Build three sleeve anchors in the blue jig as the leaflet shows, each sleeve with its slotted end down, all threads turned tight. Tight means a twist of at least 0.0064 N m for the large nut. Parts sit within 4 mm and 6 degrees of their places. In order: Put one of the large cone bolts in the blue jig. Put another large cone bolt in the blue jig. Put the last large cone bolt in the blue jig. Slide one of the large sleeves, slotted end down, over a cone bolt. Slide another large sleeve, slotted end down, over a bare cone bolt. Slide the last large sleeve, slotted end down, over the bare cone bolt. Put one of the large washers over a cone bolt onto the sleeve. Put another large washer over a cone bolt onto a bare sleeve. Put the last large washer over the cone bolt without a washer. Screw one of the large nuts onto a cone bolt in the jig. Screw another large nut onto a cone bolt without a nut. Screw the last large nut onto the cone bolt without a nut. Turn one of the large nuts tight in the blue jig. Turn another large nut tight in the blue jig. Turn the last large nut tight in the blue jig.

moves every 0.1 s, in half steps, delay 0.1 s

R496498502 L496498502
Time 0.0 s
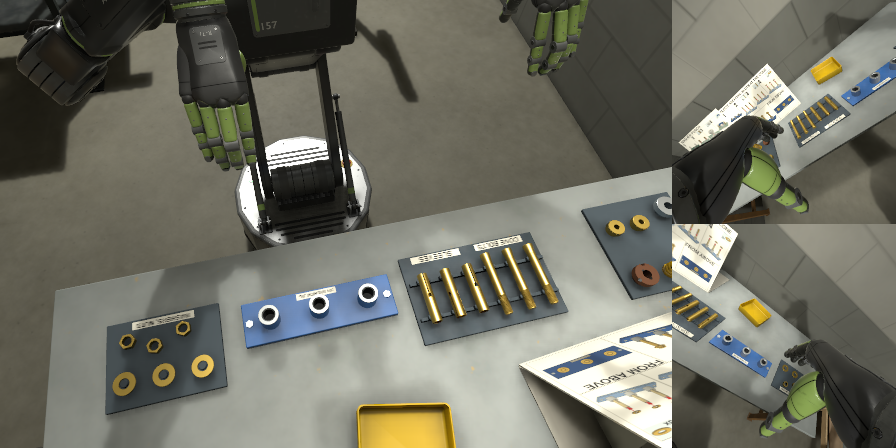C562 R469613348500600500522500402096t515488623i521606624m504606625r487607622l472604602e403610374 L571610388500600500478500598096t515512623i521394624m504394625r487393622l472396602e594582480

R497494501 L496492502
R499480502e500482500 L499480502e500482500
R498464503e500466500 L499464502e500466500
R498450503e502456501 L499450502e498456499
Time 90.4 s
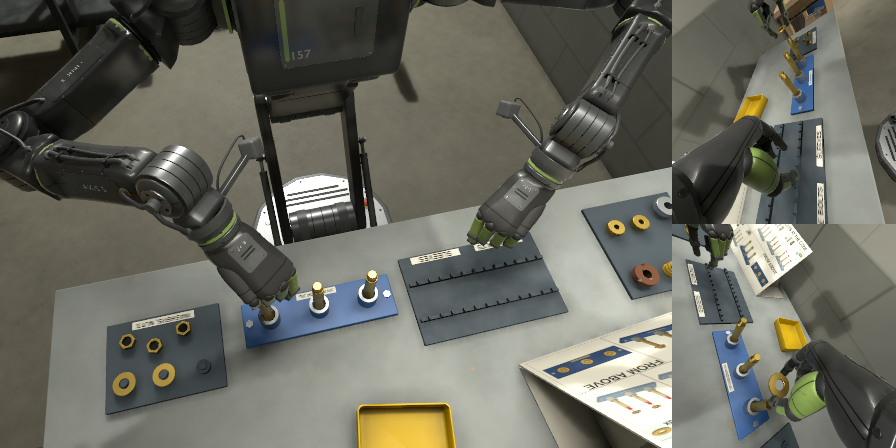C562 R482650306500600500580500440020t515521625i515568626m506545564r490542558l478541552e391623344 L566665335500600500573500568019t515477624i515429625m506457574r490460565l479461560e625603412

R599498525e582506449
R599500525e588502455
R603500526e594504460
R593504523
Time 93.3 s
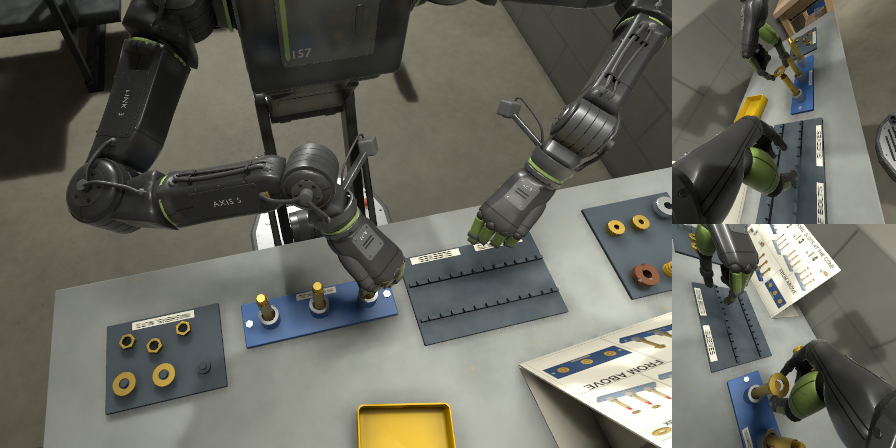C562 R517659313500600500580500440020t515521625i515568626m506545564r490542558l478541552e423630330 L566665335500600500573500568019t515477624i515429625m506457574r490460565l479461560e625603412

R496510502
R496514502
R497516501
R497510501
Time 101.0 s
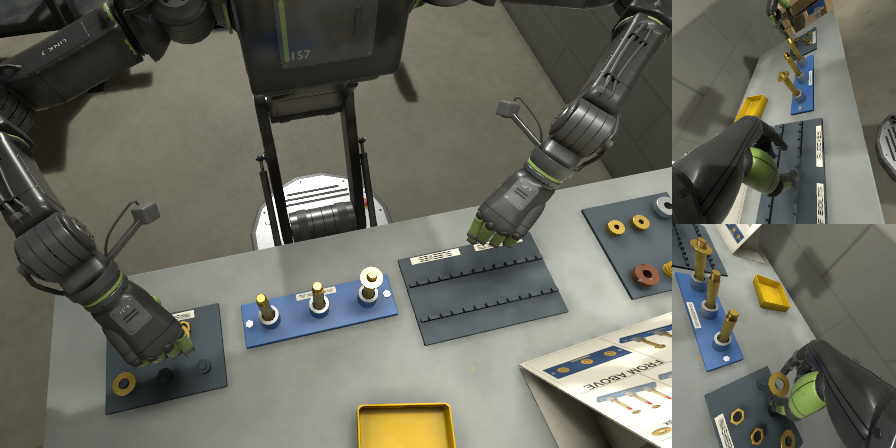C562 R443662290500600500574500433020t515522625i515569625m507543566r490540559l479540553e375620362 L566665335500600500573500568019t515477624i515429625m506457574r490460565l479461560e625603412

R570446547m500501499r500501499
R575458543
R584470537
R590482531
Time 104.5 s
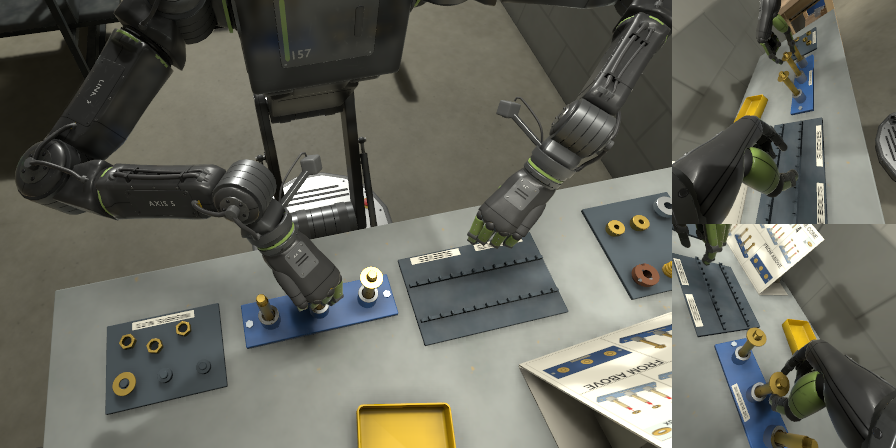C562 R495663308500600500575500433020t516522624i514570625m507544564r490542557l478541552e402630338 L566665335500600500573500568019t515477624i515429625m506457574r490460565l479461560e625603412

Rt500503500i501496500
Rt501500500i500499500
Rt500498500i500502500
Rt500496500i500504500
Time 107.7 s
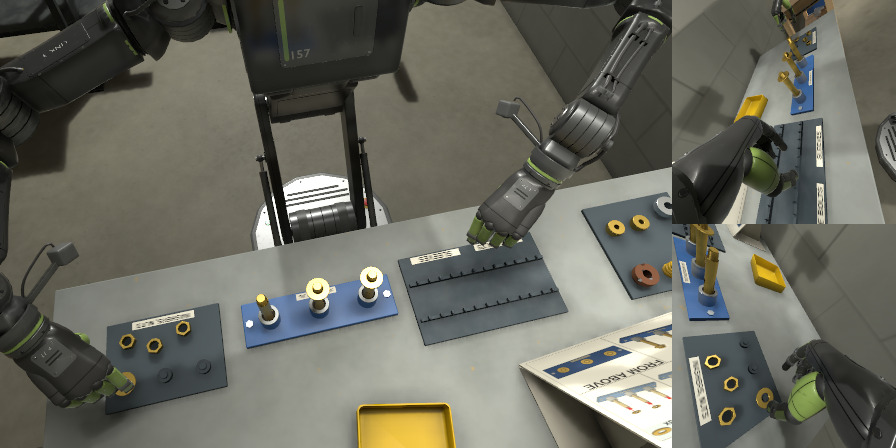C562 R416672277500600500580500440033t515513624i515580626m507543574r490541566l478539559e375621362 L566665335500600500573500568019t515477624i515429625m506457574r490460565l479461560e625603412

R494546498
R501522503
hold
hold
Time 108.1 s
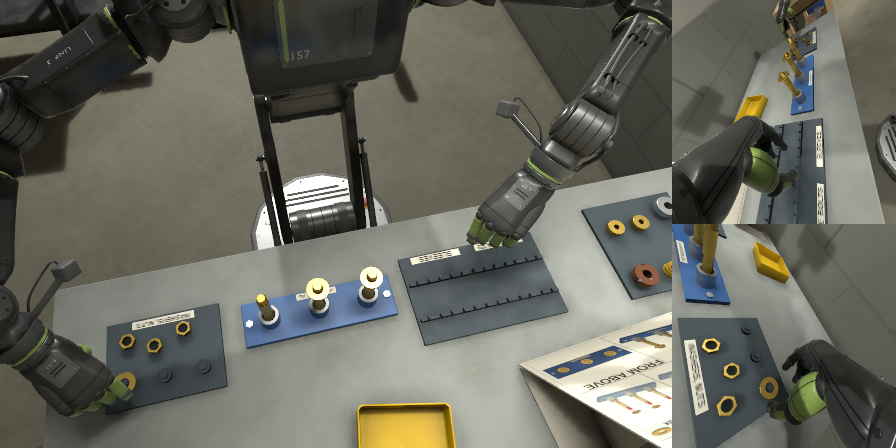C562 R414680276500600500580500440033t515513624i515580626m507543574r490541566l478539559e377624360 L566665335500600500573500568019t515477624i515429625m506457574r490460565l479461560e625603412

hold
hold
R502522501
R504544501
R506546502
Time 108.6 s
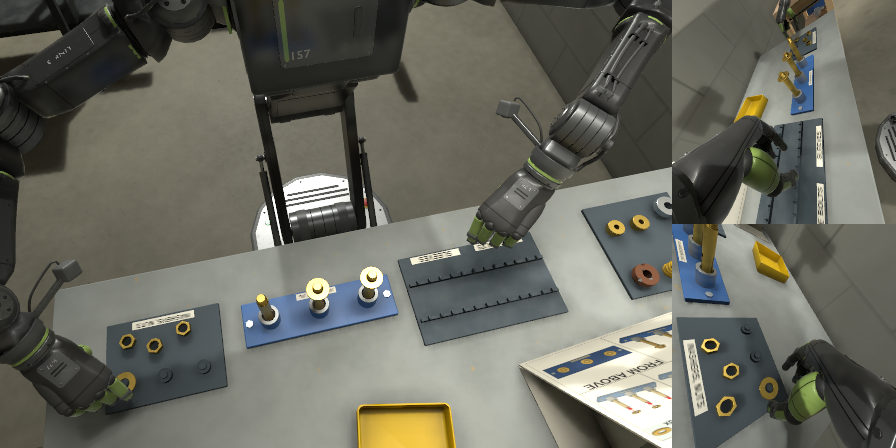C562 R414682275500600500580500440033t515513624i515580626m507543574r490541566l478539559e377624360 L566665335500600500573500568019t515477624i515429625m506457574r490460565l479461560e625603412

R503534502
R501518503
hold
R501500503500500500500
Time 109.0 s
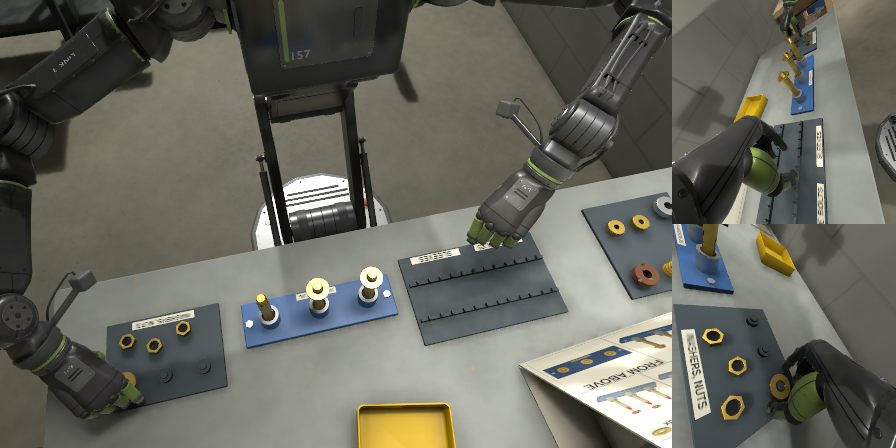C562 R414690275500600500580500440033t515513624i515580625m507543574r490541566l478539559e378627360 L566665335500600500573500568019t515477624i515429625m506457574r490460565l479461560e625603412

hold
Rt500505500i500495500
hold
Rt500505500
Rt500504500i500495500
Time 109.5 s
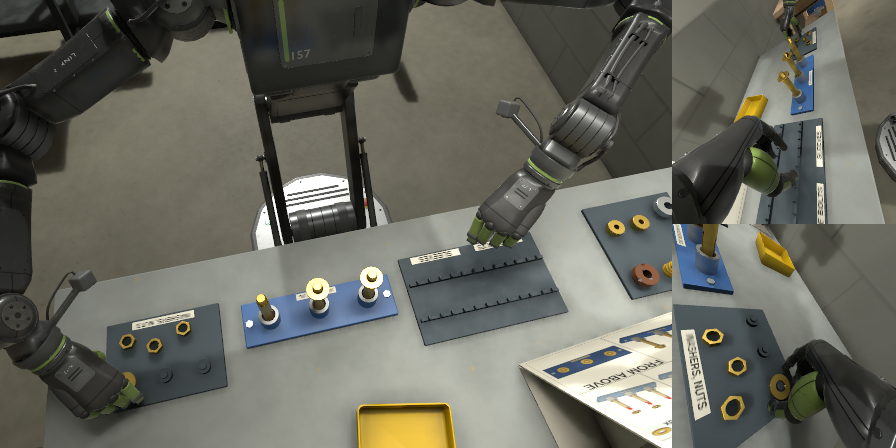C562 R415690275500600500580500440029t515516624i515577626m507543574r490541566l478539559e378628360 L566665335500600500573500568019t515477624i515429625m506457574r490460565l479461560e625603412

Rt500504500i500495500
Rt500504500i500495500
Rt500504500i500494500
R501498503t499500500i500494500
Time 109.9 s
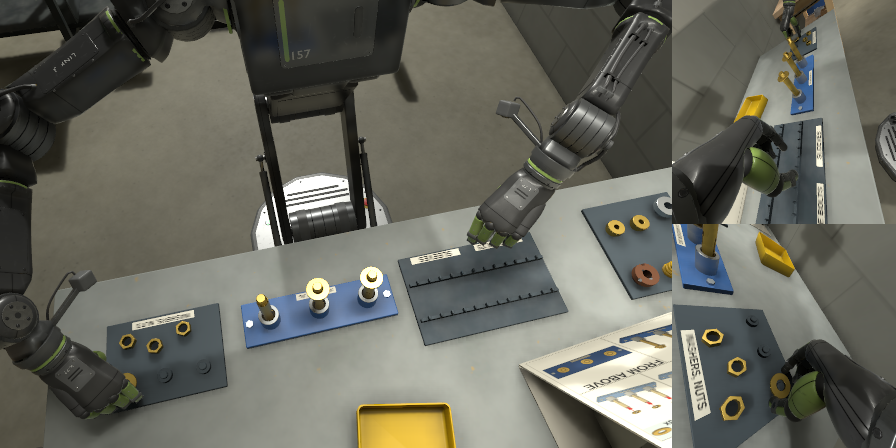C562 R415690275500600500580500440024t515520625i515573626m507543574r490541566l478539559e378628360 L566665335500600500573500568019t515477624i515429625m506457574r490460565l479461560e625603412

R499486502t500499500i500494500
R499468502i500493500
R502436504t501506499i501496499m500500499l501500500
R511416509t501512498i501494498m500500497r500500497l501501498
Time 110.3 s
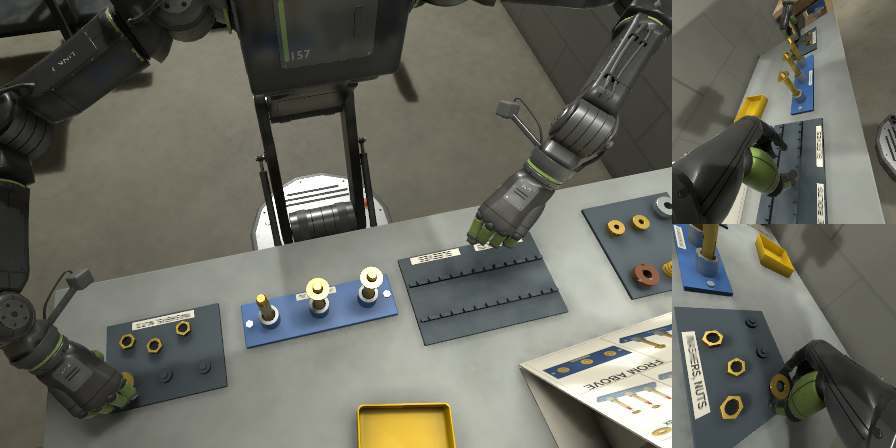C562 R414687275500600500580500440022t515518625i515568626m507543574r490541566l478539559e378627360 L566665335500600500573500568019t515477624i515429625m506457574r490460565l479461560e625603412

R533420522i501495498
R556434535i500493498m500500497r500500497l501500497
R570442542t500509499i501491498m500500497r500500497l500500498
R575448546m500500497l500500498
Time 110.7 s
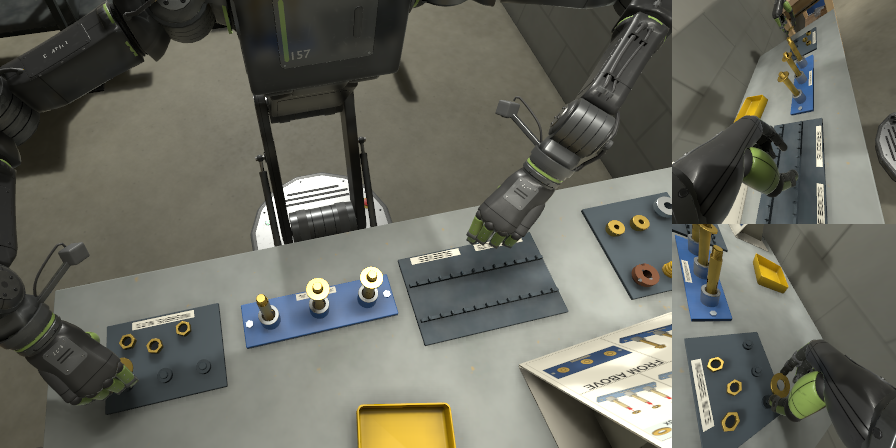C562 R421671279500600500580500440020t515522624i515569625m507544571r490541563l479540557e375621362 L566665335500600500573500568019t515477624i515429625m506457574r490460565l479461560e625603412

R576448548m500500497r500500497l500500498e495480504
R573450549
R576450548m500500497r500501498l500501498
R580454549
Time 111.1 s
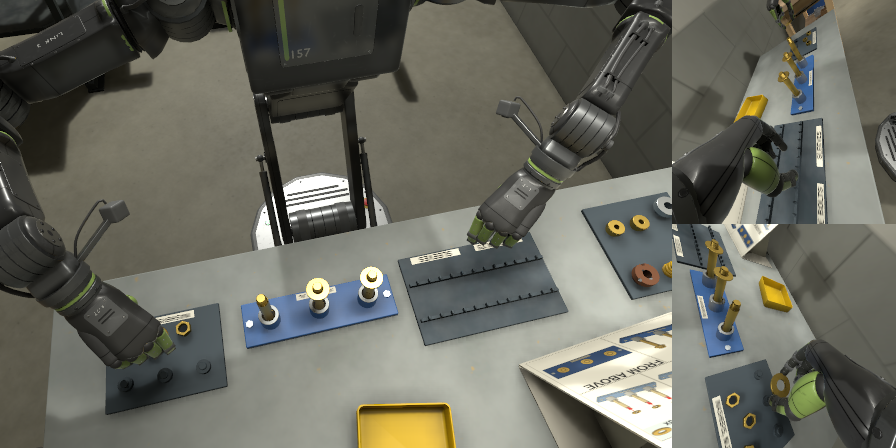C562 R437660289500600500580500440020t515521625i515569625m507544567r490540559l479540554e373617364 L566664335500600500573500568019t515477624i515429625m506457574r490460565l479461560e625602412

R584456544
R584462540m500501499r500501499l500501499
R592474535
R594488529
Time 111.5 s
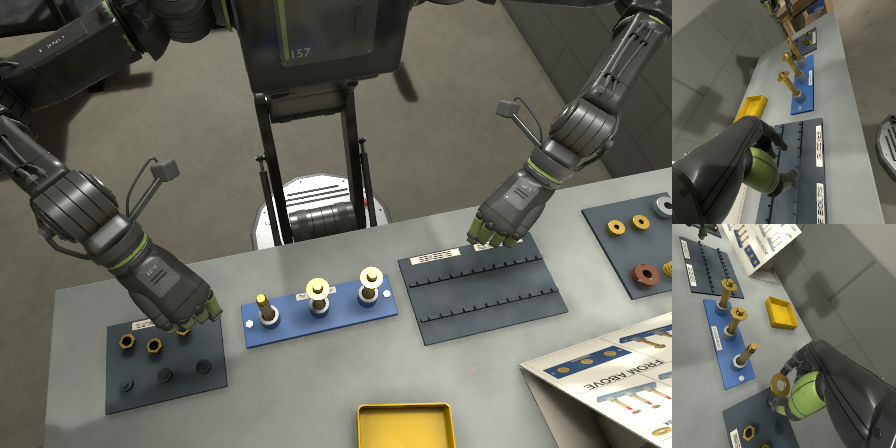C562 R455652299500600500580500440020t515521625i515569625m507544565r490541558l478541553e377618358 L566665335500600500573500568019t515477624i515429625m506457574r490460565l479461560e625602412

R579502522e540512455
R558514515
R532526509
R510532507
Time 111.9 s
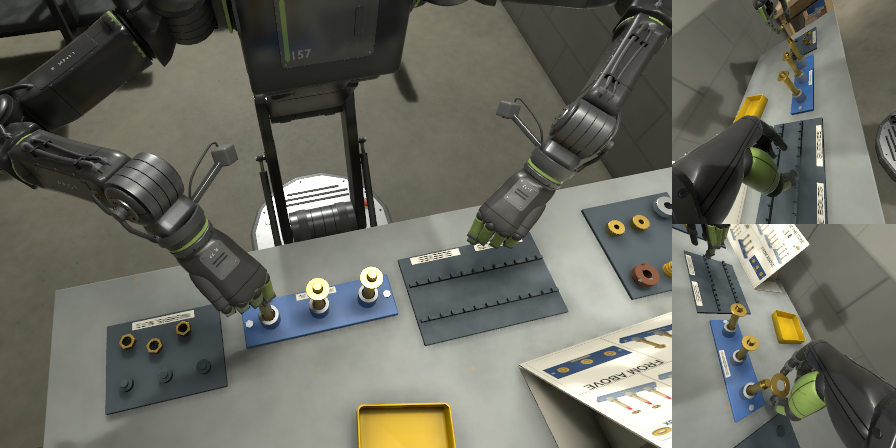C562 R472652303500600500580500440020t515521625i515569625m507545565r490542558l478542552e385620349 L566665335500600500573500568019t515477624i515429625m506457574r490460565l479461560e625603412

R498524503
hold
hold
hold
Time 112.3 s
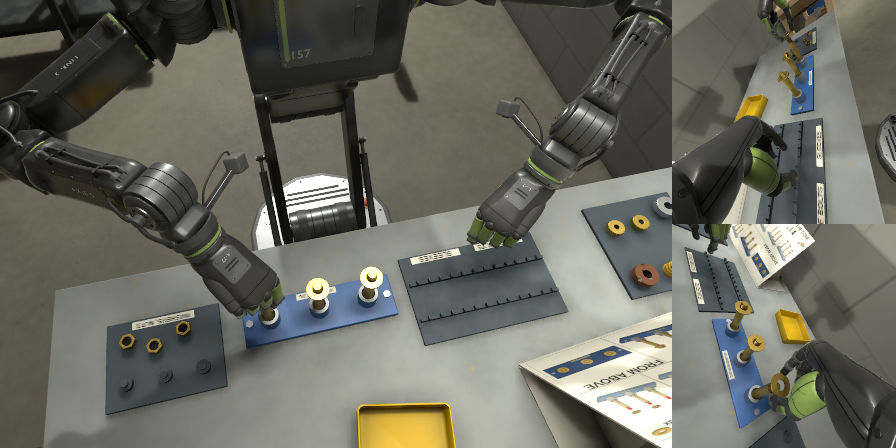C562 R473657304500600500580500440020t515521625i515569625m507545565r490542558l478542552e386623349 L566665335500600500573500568019t515477624i515429625m506457574r490460565l479461560e625603412

R501508498
R499518497
R498514499
hold
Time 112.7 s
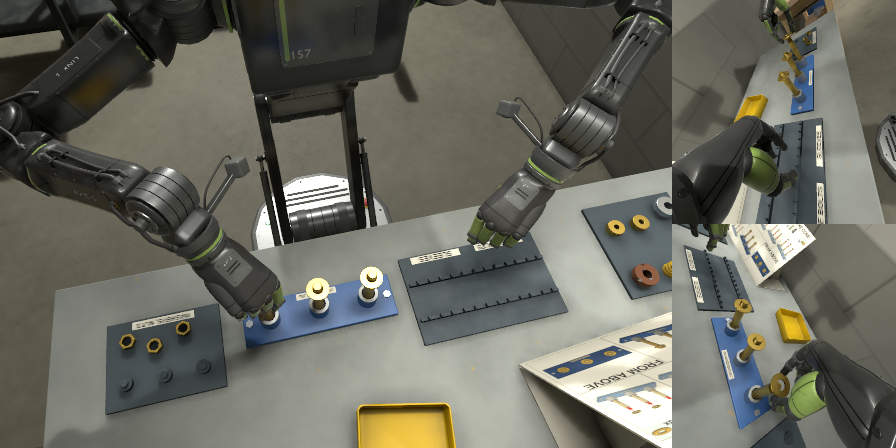C562 R473659303500600500580500440020t515521625i515569625m507545565r490542558l478542552e386623349 L566665335500600500573500568019t515477624i515429625m506457574r490460565l479461560e625603412

R501498503
hold
hold
R502494501
R503492502
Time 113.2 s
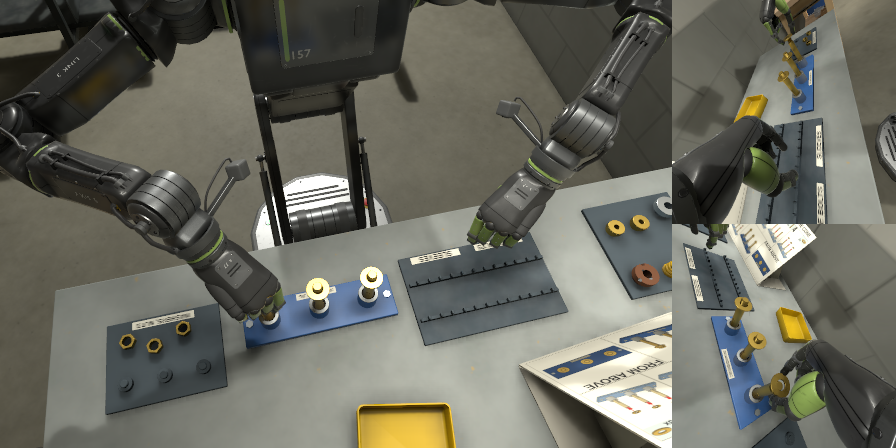C562 R473659303500600500580500440020t515521625i515569625m507545565r490542558l478542552e386624349 L566665335500600500573500568019t515477624i515429625m506457574r490460565l479461560e625603412

hold
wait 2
R497500501
hold
R497500501
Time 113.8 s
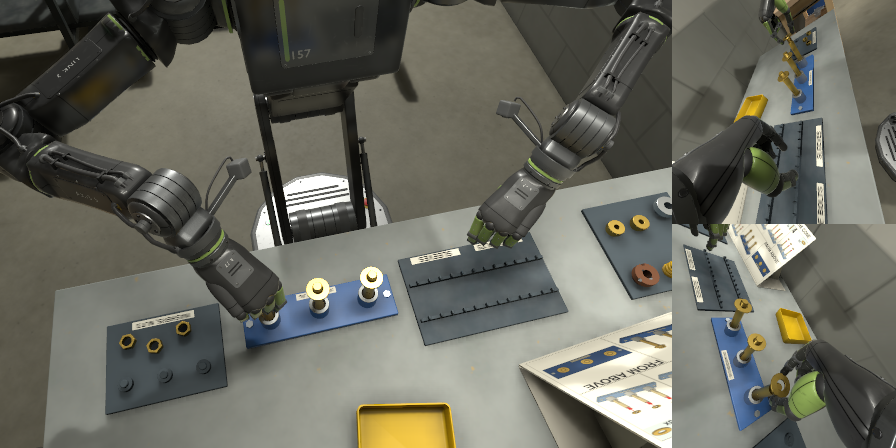C562 R474659303500600500580500440020t515521625i515569625m507545565r490542558l478542552e386624349 L566665335500600500573500568019t515477624i515429625m506457574r490460565l479461560e625603412

hold
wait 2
R501500503
R499502504
R499508504
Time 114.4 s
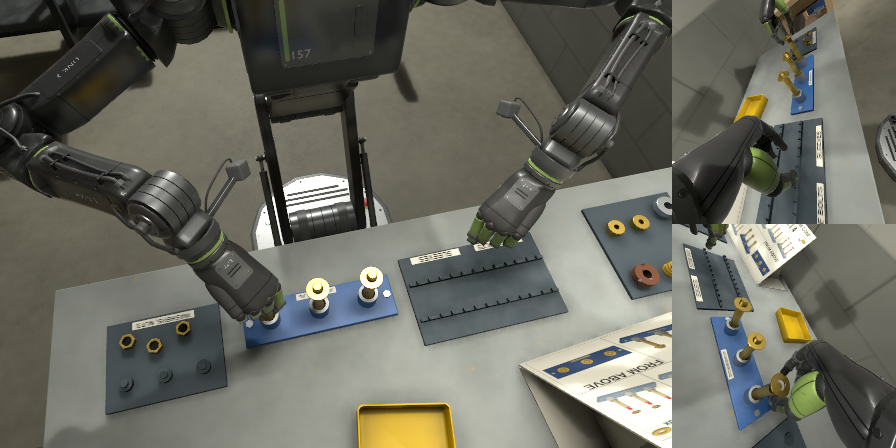C562 R473659303500600500580500440020t515521625i515569625m507545565r490542558l478542552e386624349 L566665335500600500573500568019t515477624i515429625m506457574r490460565l479461560e625603412

R498512503
R498516503
R499516502
hold
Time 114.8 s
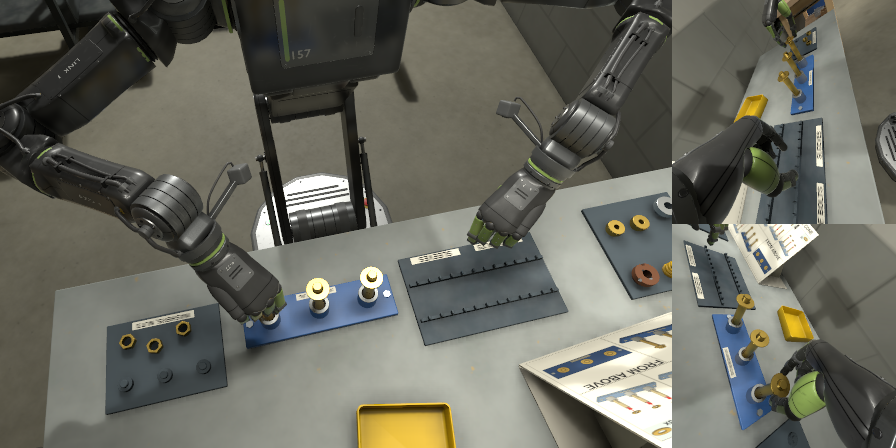C562 R473663303500600500580500440020t515521625i515569625m507545565r490542558l478542552e386625350 L566665335500600500573500568019t515477624i515429625m506457574r490460565l479461560e625603412

R501502503
hold
hold
R499498502
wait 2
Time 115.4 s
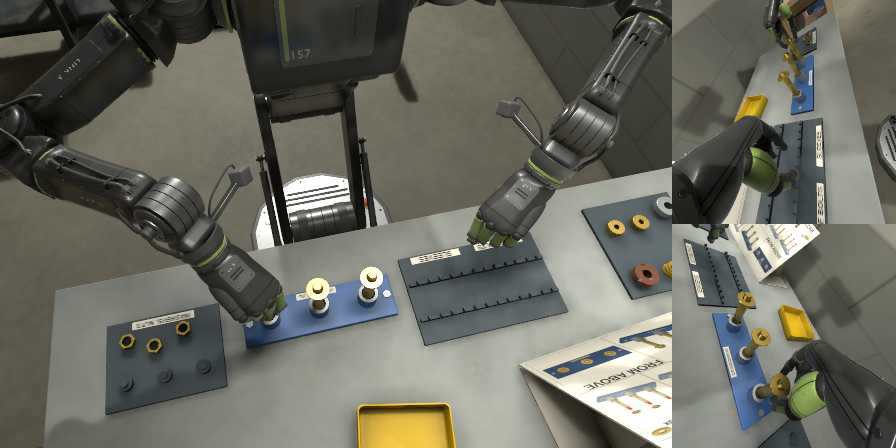C562 R473663303500600500580500440020t515521625i515569625m507545565r490542558l478542552e386625350 L566665335500600500573500568019t515477624i515429625m506457574r490460565l479461560e625603412

R497500501
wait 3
Rt500504499i500496499
R501498503t500499500i500499500
Rt500498500i500502500
Rt500496500i500504500
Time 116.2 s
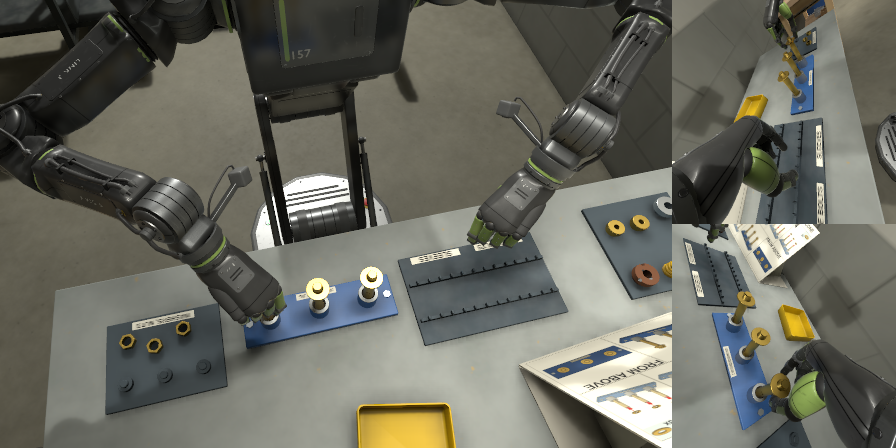C562 R473664303500600500580500440022t515520625i515569626m507545565r490542558l478542552e386625350 L566665335500600500573500568019t515477624i515429625m506457574r490460565l479461560e625603412

Ri500504500
Rt500499500i500504500m500500501r500500501l500499501
Rt500501500i500502500m500499505r500499504l501498503
Rm500499507l500499502
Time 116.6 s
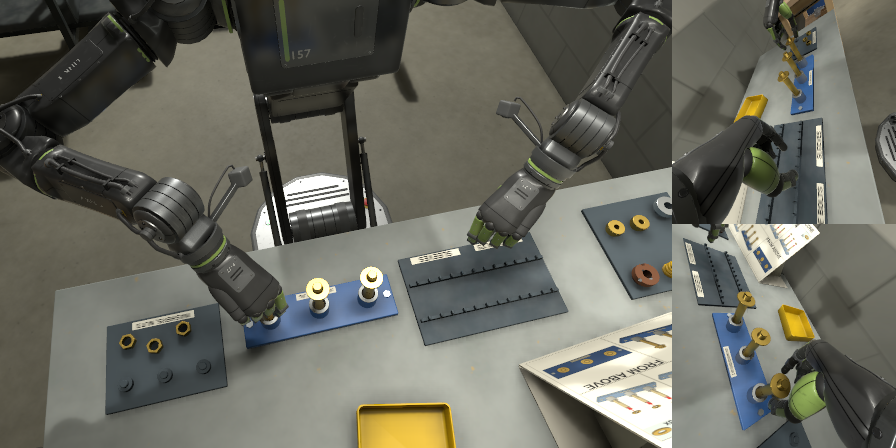C562 R473664303500600500580500440027t515517625i515574626m507545565r490542558l478541553e386625350 L566665335500600500573500568019t515477624i515429625m506457574r490460565l479461560e625603412

R501488503r500500504l501498503
R501474503t500501500m499500504r500501503l501498503
R496458502r500500502
R487442498m500500502r500500502l500500502
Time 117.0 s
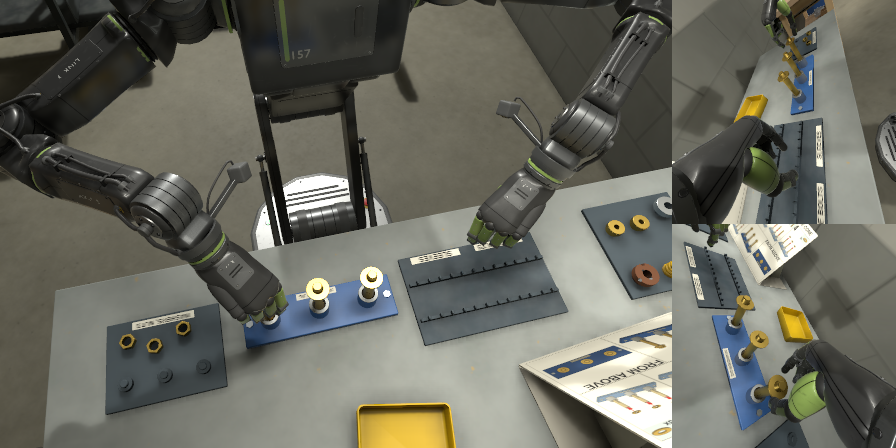C562 R473660303500600500580500440025t515519625i515575626m506543573r490542563l479538557e386624350 L566665335500600500573500568019t515477624i515429625m506457574r490460565l479461560e625603412

R460448495500502500500
R423476489500504500500m500500501r500499501
R401504486500504500500r500499501l500501501
R400528488500504500500
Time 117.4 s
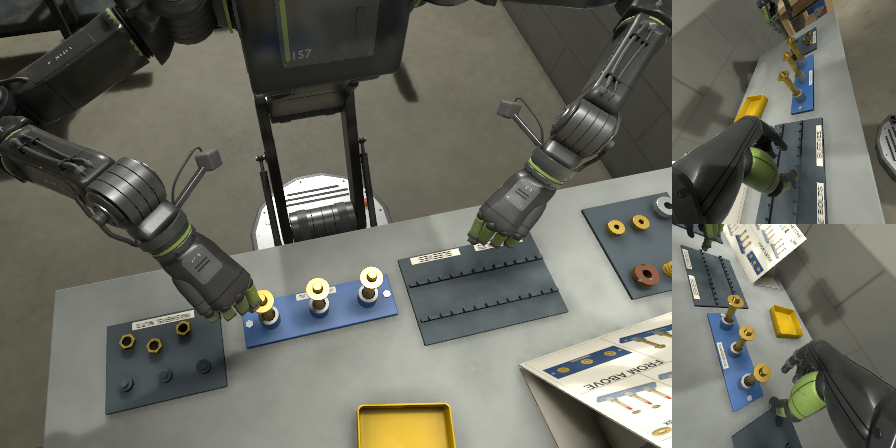C562 R462653301500600500579500438025t515519625i515575626m506543574r490541565l479539558e381620353 L566665335500600500573500568019t515477624i515429625m506457574r490460565l479461560e625603412

R408546489500504500500
R418562493500504500500r500500501
R427570497500504500500
R437570501500504500500
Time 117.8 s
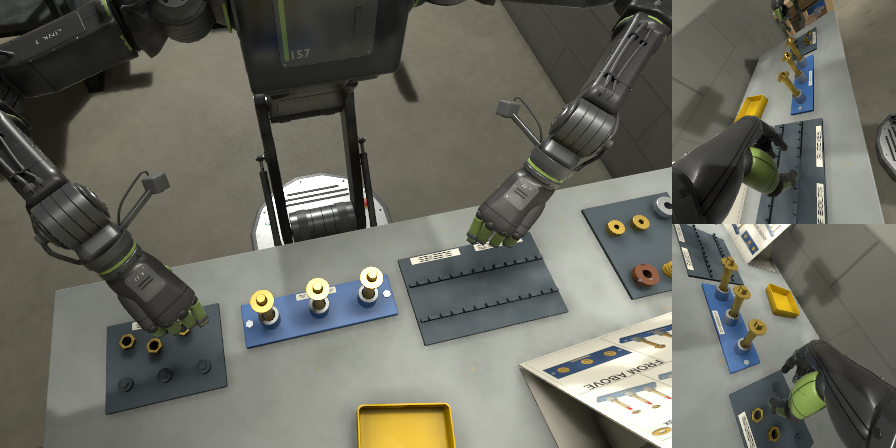C562 R443664299500600500577500436025t515519625i515575626m506543574r490540566l478539559e372617366 L566665335500600500573500568019t515477624i515429625m506457574r490460565l479461560e625603412

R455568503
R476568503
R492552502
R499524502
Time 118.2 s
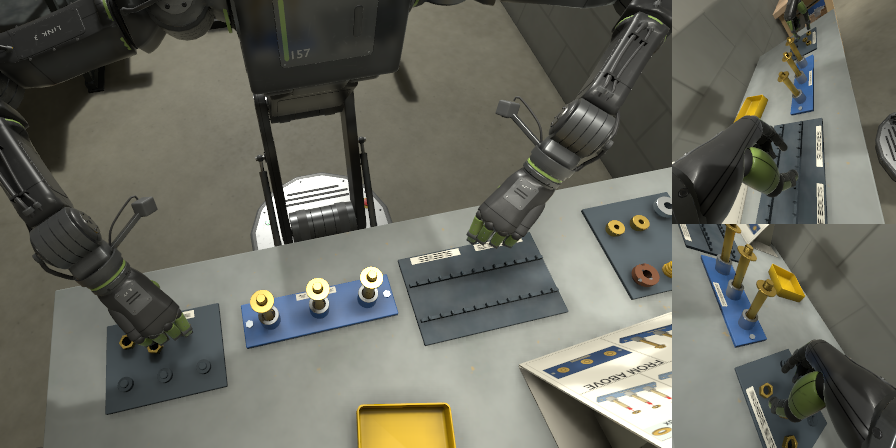C562 R435679299500600500576500435025t515519625i515575626m506543574r490540566l478539559e369616372 L566665335500600500573500568019t515477624i515429625m506457574r490460565l479461560e625603412

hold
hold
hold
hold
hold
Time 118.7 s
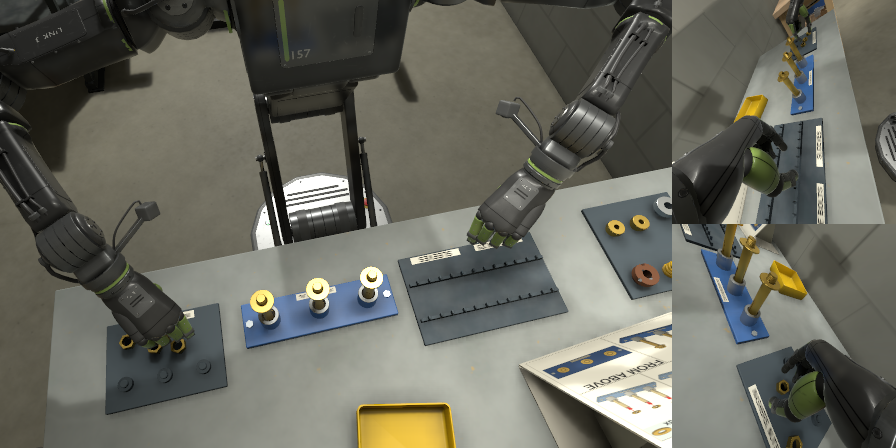C562 R434681299500600500576500435025t515519625i515575626m506543574r490540566l478539559e369617371 L566665335500600500573500568019t515477624i515429625m506457574r490460565l479461560e625603412

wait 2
R498494474500502500500
R495490451500504500500e517512471
R497492462
R497496486
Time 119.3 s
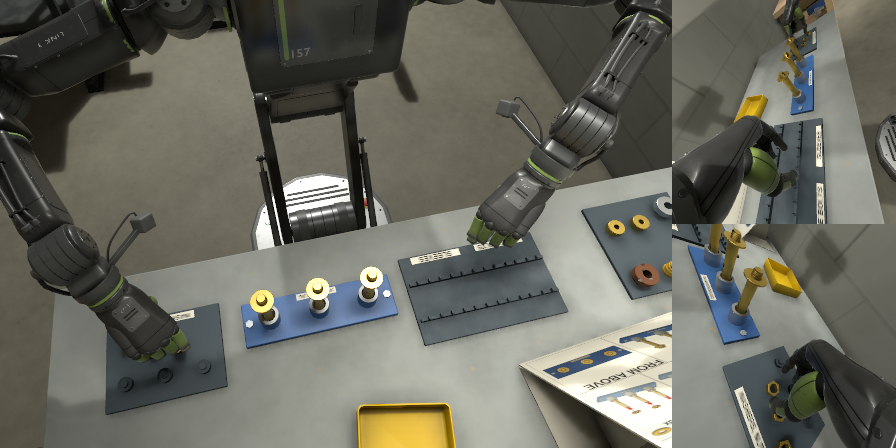C562 R434680293500600500575500434025t515519625i515575626m506543574r490540566l478539559e371619368 L566664335500600500573500568019t515477624i515429625m506457574r490460565l479461560e625602412

hold
R499496504
hold
hold
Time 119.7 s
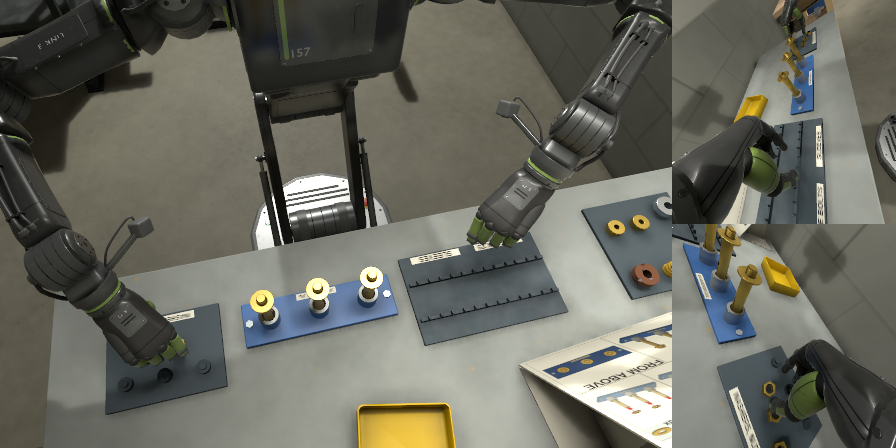C562 R433680292500600500575500434025t515519625i515575626m506543574r490540566l478539559e372619367 L566665336500600500573500568019t515477624i515429625m506457574r490460565l479461560e625602412

R500522500
R498544499
R498546499
R498532499
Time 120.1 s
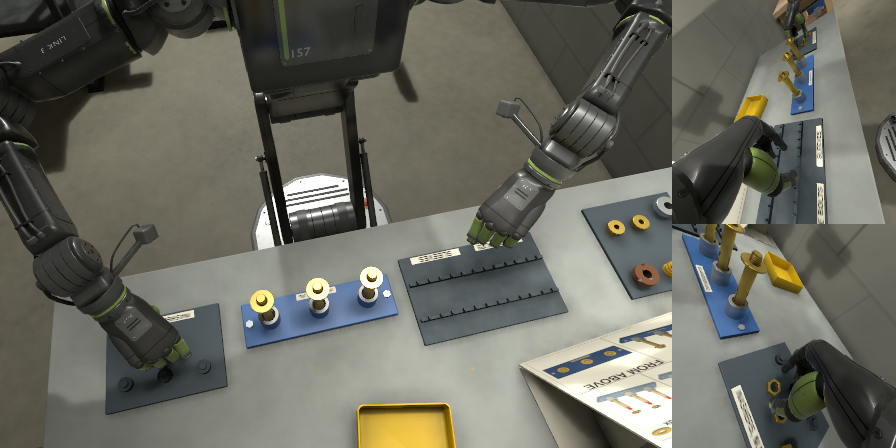C562 R433686291500600500575500434025t515519625i515575626m506543574r490540566l478539559e372621367 L566665335500600500573500568019t515477624i515429625m506457574r490460565l479461560e625602412

R501516503
hold
hold
hold
Rt500506500i500494500
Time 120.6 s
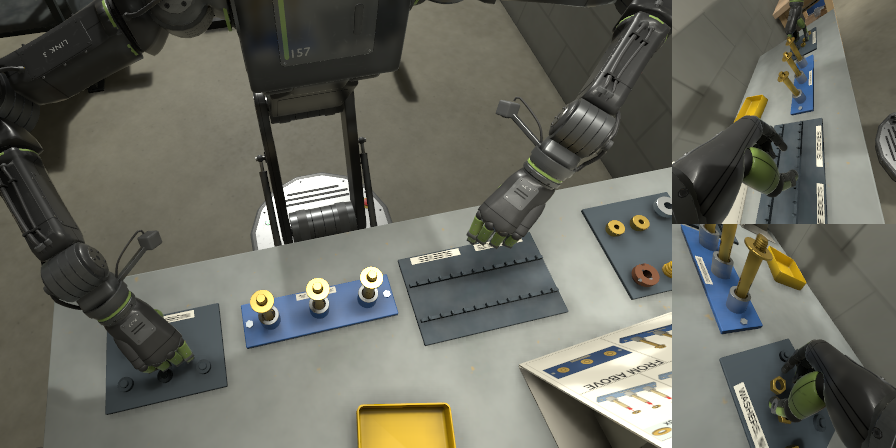C562 R433689291500600500575500434025t515519625i515575626m506543574r490540566l478539559e373622366 L566665335500600500573500568019t515477624i515429625m506457574r490460565l479461560e625602412

hold
Rt500505500i500494500
Rt500505500i500494500
Rt500505500i500494500
